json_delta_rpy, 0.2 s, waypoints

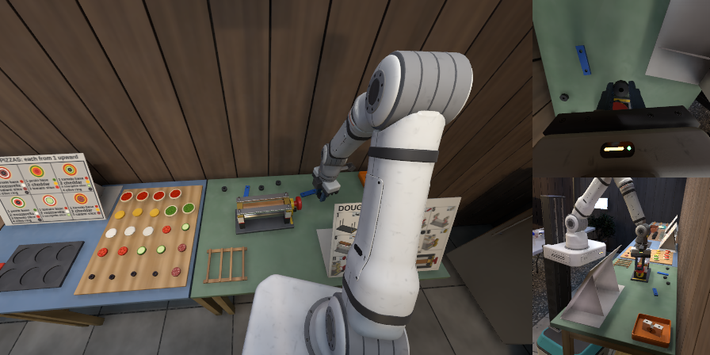R 508 47 142, 0 -1 -100, -85 -52 0, 26. Base. Camera -1 166 810, 64 13 -76, 20 -98 0

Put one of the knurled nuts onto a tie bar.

{"arm": {"position": {"x": -29.0, "y": 48.0, "z": 27.8}, "rotation": {"roll": 0.5, "pitch": 0.5, "yaw": 25.0}, "grip": 0.00}, "base": {"forward": 0.1, "left": 0.0, "turn_left": 0.0}}
